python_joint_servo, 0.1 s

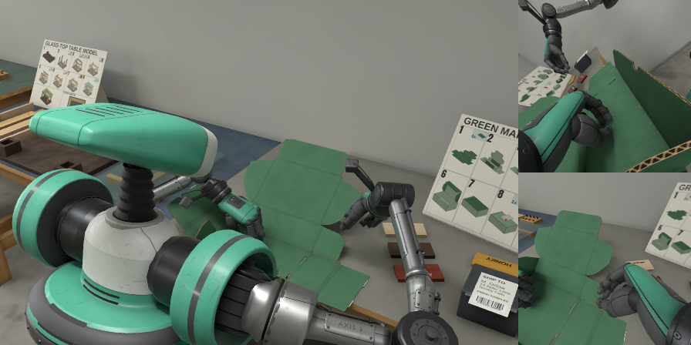R joints 64 69 -39 111 90 -63 41, 538 -200 927, -14 55 -82, 99 10 -9, 4, tips 15 37 125, 24 56 126, 6 56 126, -10 40 66, -22 39 60. L joints 49 38 -37 112 83 -73 -40, 466 34 819, 6 -21 -98, -3 98 -21, 8, tips 15 -36 123, 24 -59 125, 6 -60 125, -10 -40 66, -21 -39 59. Torso joints 154. Base. Camera -417 -610 1629, 72 50 -48, 56 -83 -2
right.servo_j([1.115, 1.205, -0.679, 1.942, 1.577, -1.100, 0.720])
right.gripper.move(0.004)
right.move_thumb(0.015, 0.037, 0.125)
right.move_index(0.024, 0.056, 0.126)
right.move_middle(0.006, 0.056, 0.126)
right.move_ring(-0.010, 0.040, 0.066)
right.move_little(-0.022, 0.039, 0.060)
left.servo_j([0.859, 0.659, -0.647, 1.957, 1.452, -1.272, -0.704])
left.gripper.move(0.008)
left.move_thumb(0.015, -0.036, 0.123)
left.move_index(0.024, -0.059, 0.125)
left.move_middle(0.006, -0.060, 0.125)
left.move_ring(-0.010, -0.040, 0.066)
left.move_little(-0.021, -0.039, 0.059)
torso.move(0.154)
base.move(0.000, 0.000, 0.000)

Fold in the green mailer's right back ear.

right.servo_j([1.138, 1.218, -0.689, 1.943, 1.509, -1.147, 0.906])
right.move_index(0.023, 0.056, 0.125)
right.move_middle(0.006, 0.057, 0.126)
right.move_ring(-0.010, 0.040, 0.065)
left.servo_j([0.855, 0.654, -0.654, 1.949, 1.447, -1.268, -0.709])
left.gripper.move(0.010)
left.move_thumb(0.015, -0.034, 0.124)
left.move_index(0.024, -0.060, 0.125)
left.move_middle(0.007, -0.059, 0.125)
